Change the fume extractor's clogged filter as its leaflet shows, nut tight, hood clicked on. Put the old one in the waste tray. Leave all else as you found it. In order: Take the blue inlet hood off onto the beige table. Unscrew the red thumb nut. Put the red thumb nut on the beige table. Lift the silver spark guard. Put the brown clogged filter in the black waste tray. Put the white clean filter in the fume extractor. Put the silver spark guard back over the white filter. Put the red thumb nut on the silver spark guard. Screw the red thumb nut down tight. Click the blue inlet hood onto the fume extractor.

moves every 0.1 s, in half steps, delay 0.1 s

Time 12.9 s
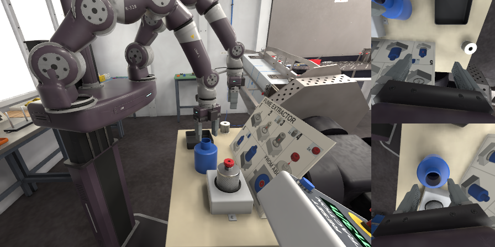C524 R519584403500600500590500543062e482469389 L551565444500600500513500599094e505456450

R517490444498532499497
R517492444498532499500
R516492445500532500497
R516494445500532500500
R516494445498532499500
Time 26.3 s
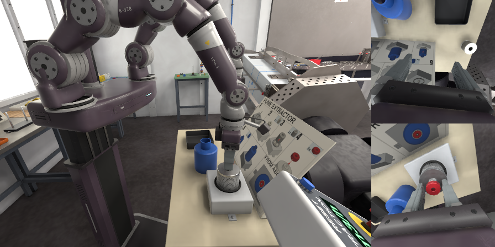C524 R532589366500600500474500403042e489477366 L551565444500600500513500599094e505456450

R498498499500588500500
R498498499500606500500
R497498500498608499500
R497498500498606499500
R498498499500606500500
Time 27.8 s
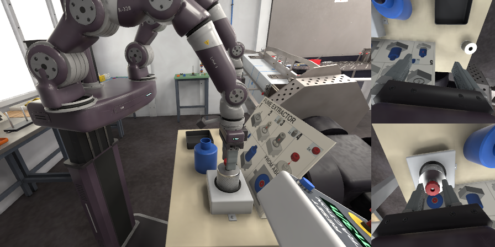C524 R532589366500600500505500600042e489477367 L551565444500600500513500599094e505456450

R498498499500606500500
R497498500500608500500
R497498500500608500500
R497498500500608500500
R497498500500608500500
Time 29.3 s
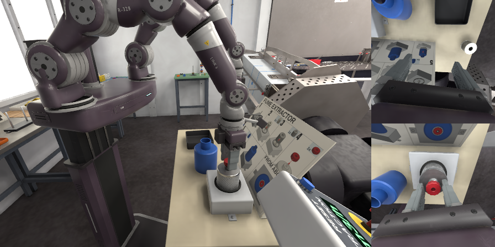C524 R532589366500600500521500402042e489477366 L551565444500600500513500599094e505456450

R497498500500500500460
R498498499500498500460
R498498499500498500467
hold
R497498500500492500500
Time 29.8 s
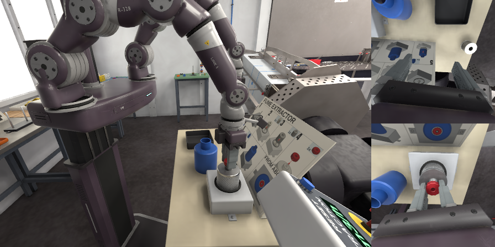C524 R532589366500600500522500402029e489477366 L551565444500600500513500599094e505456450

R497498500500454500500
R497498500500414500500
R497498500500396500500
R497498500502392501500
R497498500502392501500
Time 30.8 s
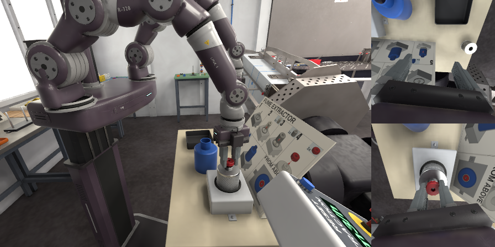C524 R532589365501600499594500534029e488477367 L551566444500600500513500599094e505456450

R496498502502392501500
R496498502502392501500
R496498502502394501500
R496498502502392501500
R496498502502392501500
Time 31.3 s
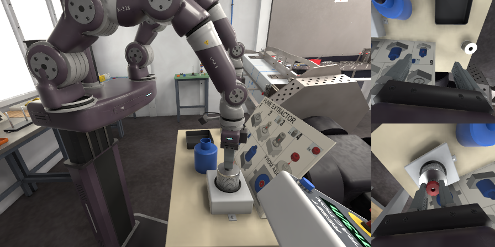C524 R533589366501600500518500598029e488477367 L551565444500600500513500599094e505456450

R496498502500392503500
R496498502500392503500
R496498502502394501500
R496498502502392501500
R496498502502392501500
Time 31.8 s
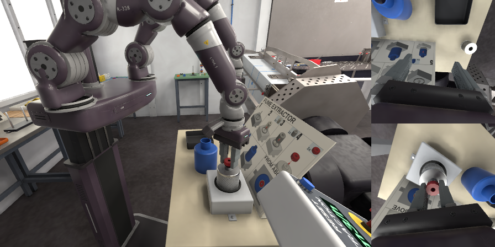C524 R533589366501600500418501557029e488477366 L551565444500600500513500599094e505456450

R497498500502392501500
R497498500502392501500
R497498500502394501500
R497498500502394501500
R497498500500392500500
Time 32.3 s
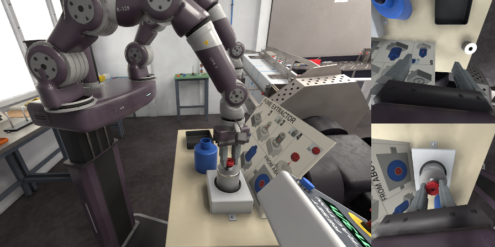C524 R532589366501600500405501468029e488477366 L551565444500600500513500599094e505456450

R497498500500392500500
R497498500500392500500
R497498500500400500500
R497498500500438500500
hold
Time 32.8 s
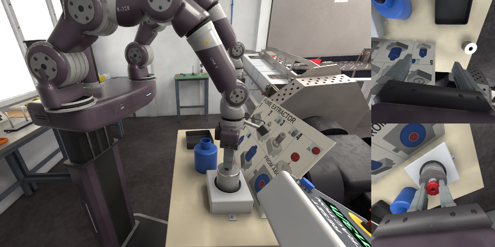C524 R532589366500600500473500404029e488477366 L551565444500600500513500599094e505456450

hold
R497498500500500500500
R497498500500500500513
hold
hold
hold
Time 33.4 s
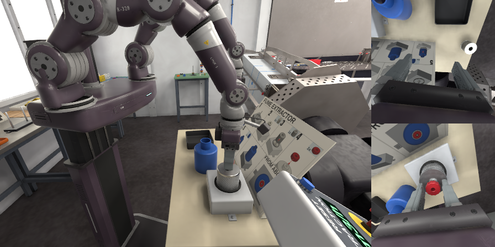C524 R532589366500600500476500403042e488477366 L551565444500600500513500599094e505456450

R497498500500506500500
R497498500500546500500
R498498499500588500500
R498498499500604500500
R497498500500606500500
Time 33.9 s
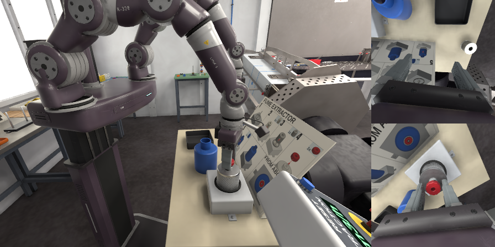C524 R532589366500600500436500423042e488477366 L551565444500600500513500599094e505456450

R497498500499606502500
R498498499499606502500
R498498499498608499500
R496498499498608499500
R496498499500606500500
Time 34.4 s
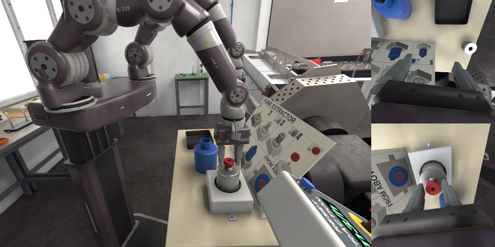C524 R532589366500600500400500505042e488477366 L551566444500600500513500599094e505456450

R498498499500606500500
R498500499500608500500
R497500500500608500500
R497498500500606500500
R497496500500606500500
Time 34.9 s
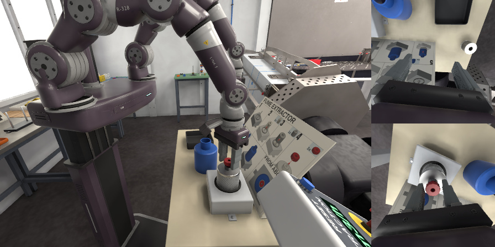C524 R532589366500600500453500588042e488477366 L551565444500600500513500599094e505456450

R497498500500608500500
R498498499500608500500
R498498499500606500500
R497498500500606500500
R497498500500606500500
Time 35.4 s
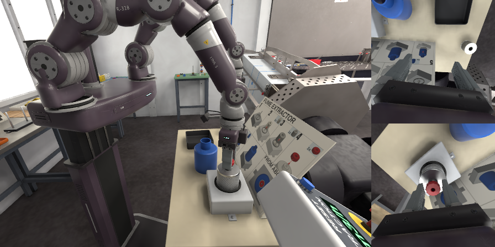C524 R532589366500600500561500580042e488477366 L551565444500600500513500599094e505456450

R497498500500598500500
R498498499500560500500
R498498499500520500500
hold
R497500500500500500460
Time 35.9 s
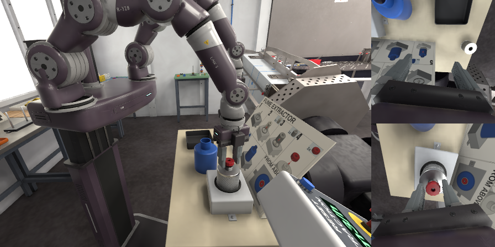C524 R532589366500600500594500533042e488477366 L551565444500600500513500599094e505456450

R497500500500500500460
R497498500500500500469
hold
R497498500500492500500
R497498500500456500500
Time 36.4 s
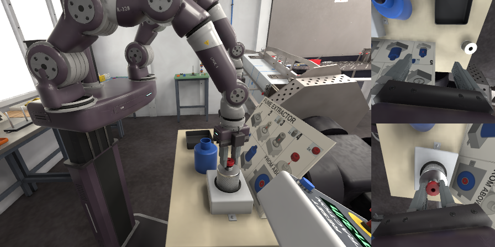C524 R532589366500600500594500534030e488477367 L551566444500600500513500599094e505456450

R497496500500418500500
R497496500501400498500
R497496500501398498500
R497496500500398500500
R497496500500398500500
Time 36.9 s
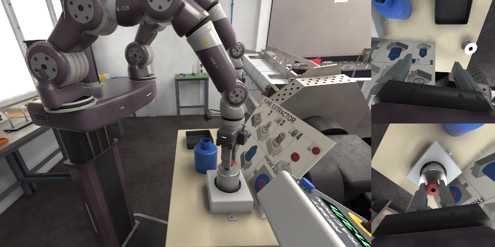C524 R532589366500600500540500592030e488477367 L551565444500600500513500599094e505456450

R497494500503400500500
R499494502502400501500
R499494502500398500500
R499494502501398498500
R499494502501398498500
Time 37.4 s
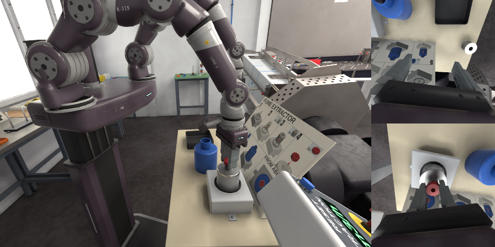C524 R532589365500600500446500584030e488477366 L551565444500600500513500599094e505456450

R499492502501398498500
R497492503503398500500e507494498 Le503504500
R497492503502400501500
R497496500500398500500
R499498502501404498500
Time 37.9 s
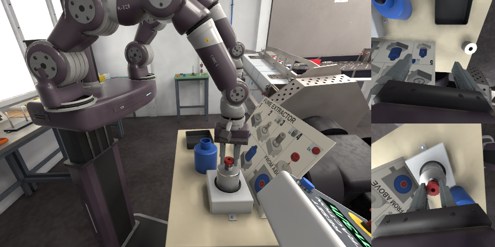C524 R532588365500600500400500502030e489476366 L551565444500600500513500599094e505456450

R496498502501442498500
hold
hold
hold
R494478500502504501500
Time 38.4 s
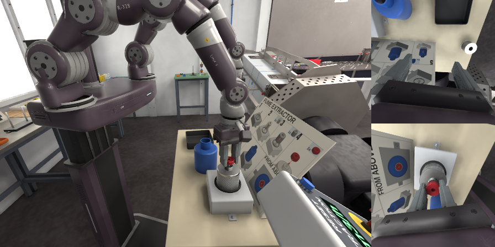C524 R532588365501600500406501466030e488476366 L551566444500600500513500599094e505456450

R490458496502510501500
R472454484500518500500
R451466465499526502500
R437486450500532503500
R432504444500536503500
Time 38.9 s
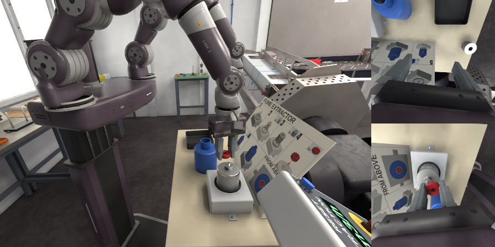C524 R527579362501600500402501479030e483467364 L551565444500600500513500599094e505456450

R431520445499536502500
R433532449499536502500
R440548456500536500500
R452562464498536499500
R466574475497536500500
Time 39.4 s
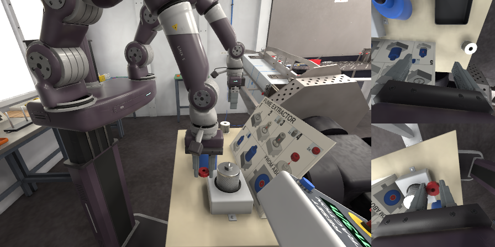C524 R508589347500600501401500516030e480469352 L551565444500600500513500599094e505456450

R476582485499536502500
R485586490498536499500
R490586494498534499500
R493582496498532499500
R496576499498530499500
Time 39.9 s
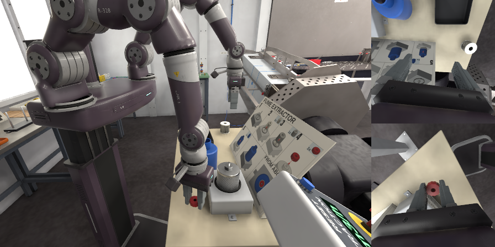C524 R504612343499600500412499548030e487489348 L551565444500600500513500599094e505456450

R497558500500520497500
R497538500
R497516500
R499504502500500500500
hold
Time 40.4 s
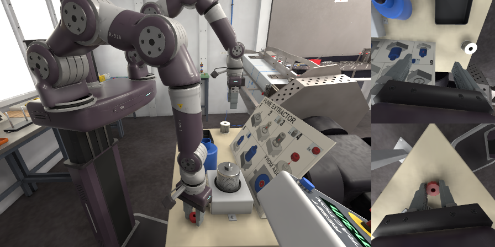C524 R503623343500600500419500558030e488498347 L551565444500600500513500599094e505456450

hold
R497500500500500500525
hold
hold
hold
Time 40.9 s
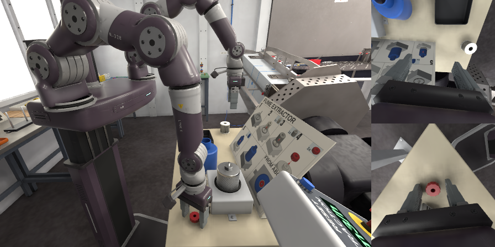C524 R503624343500600500419500558055e488498347 L551566444500600500513500599094e505456450

R500494500
R500476500
R499456502500504500509
R505440507500516500500
R514428512500528500509
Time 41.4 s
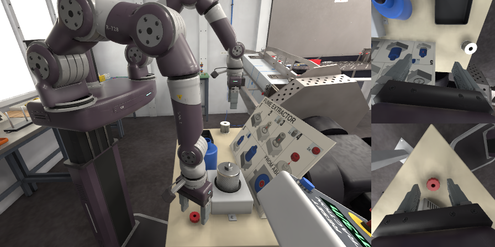C524 R504615344500600500422500562064e487490348 L551565444500600500513500599094e505456450

R518426516500534500500
R523430520500536500508
R526430522500536503500
R528430522500534503508
R531434525500534500500
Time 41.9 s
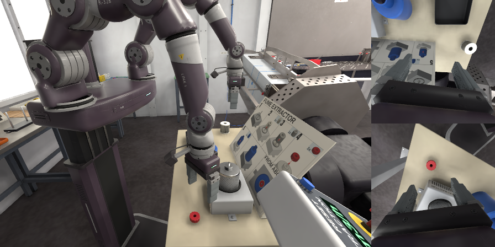C524 R511595349500600500447500585088e484474355 L551565444500600500513500599094e505456450

R533436529500536500506
R539440531502536501500
R544448535502534501500
R550466541500534500500
R555484543500534500500
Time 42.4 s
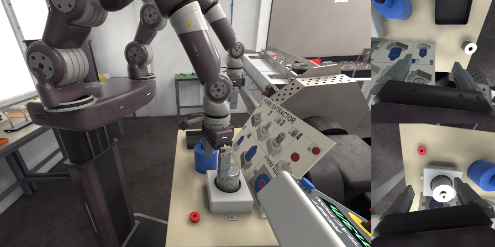C524 R521581357500600500475500597094e482467360 L551565444500600500513500599094e505456450

R552506540501534498500
R542530534501530498500
R523556520501520498500
R505574507501510498500
R497566500
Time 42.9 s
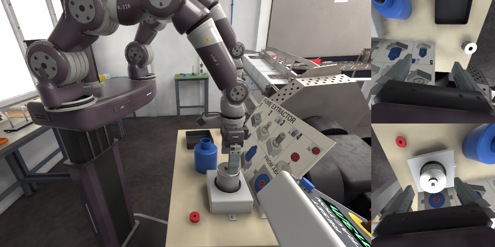C524 R532590366500600500501500600094e488476366 L551566444500600500513500599094e505456450

R496548499
R496526499
R496508499
hold
R498498499500500500460
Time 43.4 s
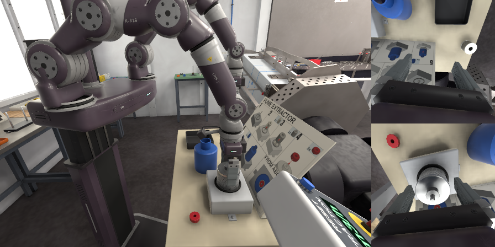C524 R532599366500600500501500600094e492485366 L551565444500600500513500599094e505456450

R498498499500500500460
R498498499500500500460
R497498500500500500490
R497498500500500500490
R497498500500500500490
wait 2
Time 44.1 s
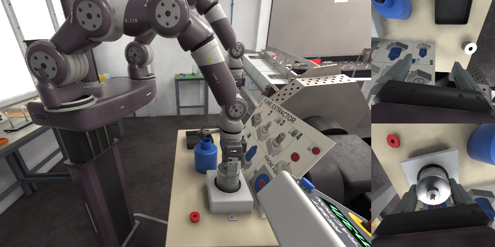C524 R532599366500600500501500600072e492485366 L551565444500600500513500599094e505456450

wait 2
R498478499 L493500486500504500500
R498456499 L489504467500508500497
R496430499 L483510443500514500500
R496410499 L479514423500520500500
R496406499 L475516410500522500500
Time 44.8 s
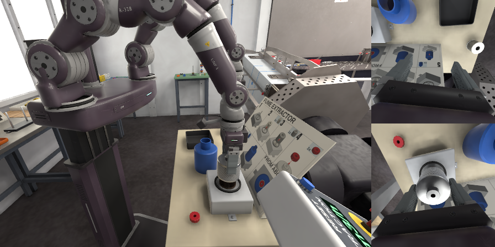C524 R532587366500600500501500600073e489478366 L549567435500600500521500598091e505457446

R494414495 L475518404500524500495
R476436479 L475520404498524499500
R455458463500500500500 L476518402497526500500
R437480448 L475518401497526500500
R423494436 L473518403498524499496
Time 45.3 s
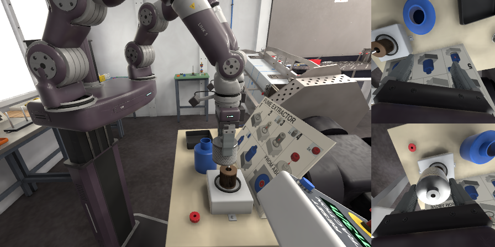C524 R526570360501600500501500600073e480462364 L543573408500600501543500590086e504462430

R417500433 L475518404498524499500
R417502433 L476520402497526500500
R420502436 L476520402497526500500
R428500443 L476518405498524499500
R446500458 L478518412498524499500
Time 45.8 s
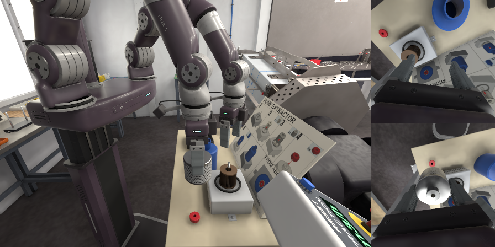C524 R503571340501600500501500600072e468454351 L535579379500600501565499576082e499472411

R464500474 L482516423497520500500
R482498490 L486510446497514500500
R494498500 L492504469497508500500
L496502489497504500500
hold
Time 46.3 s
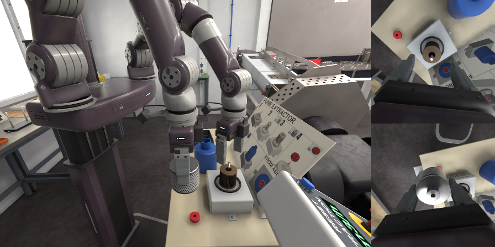C524 R498571337500600500501500600073e466453349 L532582366500600500573500568082e497479404

hold
L499496502500500500500
hold
hold
hold
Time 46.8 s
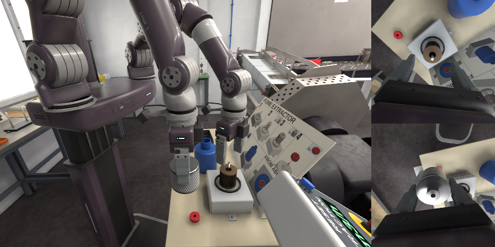C524 R498571337500600500501500600073e466453349 L532582365500600500573500568082e497479404

hold
L499498504
R499498504 L500498506
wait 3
L496514502
L494530500
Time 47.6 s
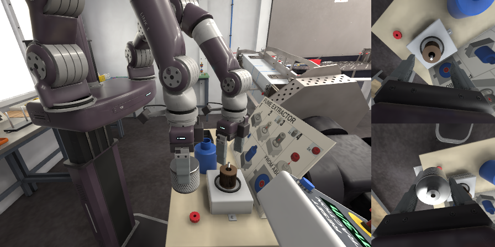C524 R498571337500600500501500600073e466453349 L532582366500600500573500568082e498480404

L496544499
L497554500
L499556502
L497554503
L497546503
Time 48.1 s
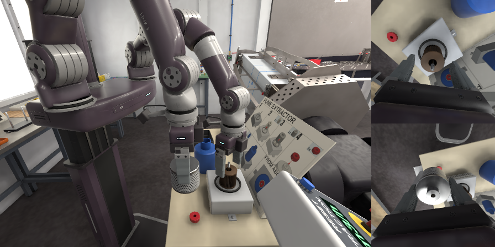C524 R498571337500600500501500600073e466453349 L532595365499600500573500568082e499489402

L497532503
L499516502
hold
hold
L499498504498500499460
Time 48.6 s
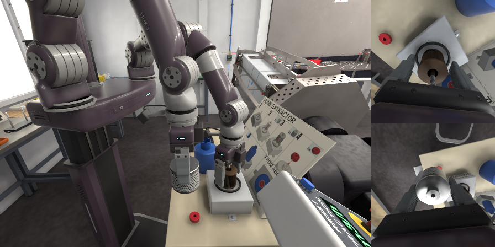C524 R498571337500600500501500600073e466453349 L532603365500600500573500568082e500495401

L499498504500500500460
L497498503500500500460
L499498502500500500490
L499498502500500500490
L499498502500500500490
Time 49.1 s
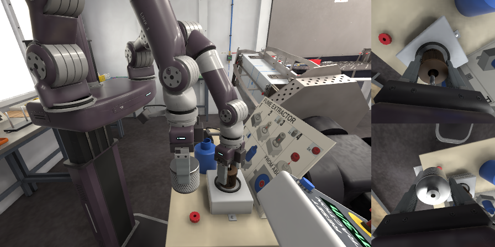C524 R498571337500600500501500600073e466453349 L532603365500600500573500568054e500495401

hold
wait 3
L497476503
L499450502
L499424502
L500406503
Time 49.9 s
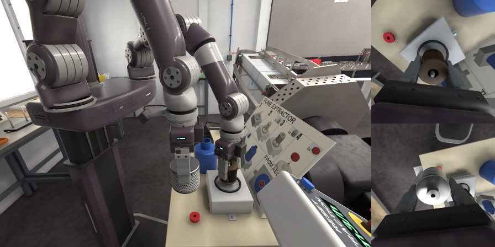C524 R498571337500600500501500600073e466453349 L532593365500600500573500568054e499487402

L499406507
L499420513
R500496503 L500444540
L502464571
L504478593500500500500
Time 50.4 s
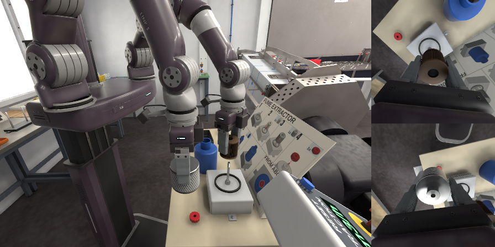C524 R498571337500600500501500600073e466453349 L532576371500600500573500568054e496473407

L502488608
L501494612
L499500613
L495506612
L489510610
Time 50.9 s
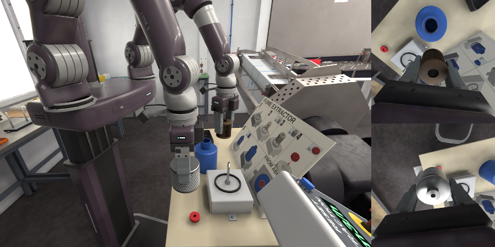C524 R498571337500600500501500600073e466453349 L533575403500600499573501568054e499461426

L483514607
L479520606
L472524605
L469530603
L464534599
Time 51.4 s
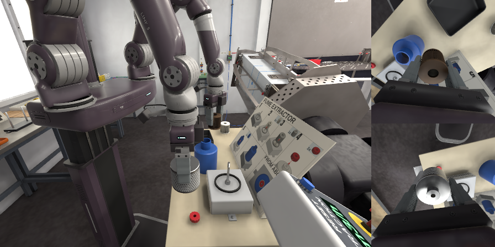C524 R498571337500600500501500600073e466453349 L527581432500600499574501568054e502460441

Re499500502 L461538596e526518555
L462546592
L465554586
Re500502500 L470562572e522554554
L478562553
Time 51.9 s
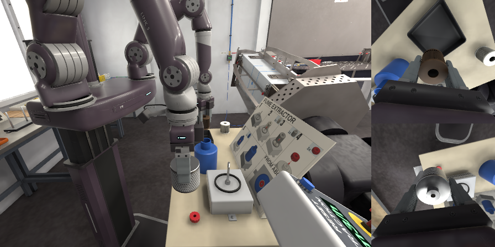C524 R498571337500600500501500600072e466453349 L519594454500600500573500568054e508466454

L488548529
L495528512
L497512500
hold
L497498500
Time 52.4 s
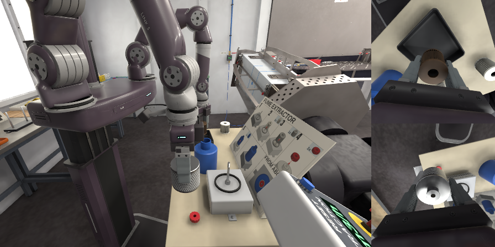C524 R498571337500600500501500600073e466453350 L517603460500600500573500568054e511477460

hold
L499500502
L499514504
R497498500 L498532509
L496546507
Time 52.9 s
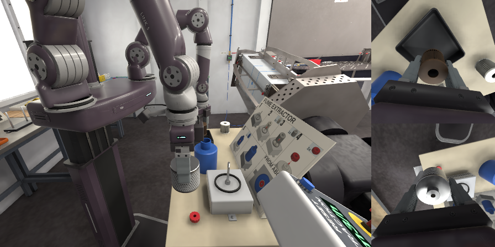C524 R498571337500600500501500600072e466453350 L517606461500600500573500568054e512478460

L496552505
L497544503
L497528500
L497512500
hold
